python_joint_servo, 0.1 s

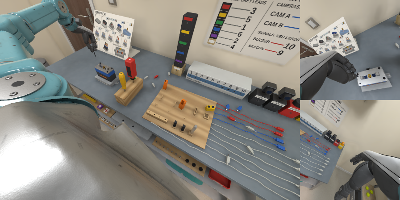R joints 117 93 -73 115 -88 92 -158, 369 -448 405, 0 0 -100, 100 0 0, 96, tips 15 -12 123, 21 106 124, 4 106 125. L joints 84 97 -81 57 101 -64 -6, 320 747 215, -8 -19 -98, -83 -53 17, 1, tips 15 -38 124, 24 -54 125, 6 -55 125. Torso joints 377. Base. Head 45 52. Camera 99 53 566, 43 43 -79, 71 -71 0
right.servo_j([2.046, 1.616, -1.276, 2.004, -1.541, 1.609, -2.751])
right.gripper.move(0.096)
right.move_thumb(0.015, -0.012, 0.123)
right.move_index(0.021, 0.106, 0.124)
right.move_middle(0.004, 0.106, 0.125)
left.servo_j([1.474, 1.686, -1.412, 1.000, 1.762, -1.111, -0.104])
left.gripper.move(0.001)
left.move_thumb(0.015, -0.038, 0.124)
left.move_index(0.024, -0.054, 0.125)
left.move_middle(0.006, -0.055, 0.125)
torso.move(0.377)
base.move(0.000, 0.000, 0.000)
head.move(0.785, 0.912)

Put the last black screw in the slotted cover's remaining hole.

right.servo_j([2.045, 1.615, -1.276, 2.003, -1.542, 1.609, -2.751])
left.servo_j([1.416, 1.675, -1.500, 0.962, 1.819, -0.994, -0.034])
left.gripper.move(0.000)
left.move_thumb(0.015, -0.040, 0.124)
left.move_index(0.023, -0.053, 0.125)
left.move_middle(0.006, -0.054, 0.124)
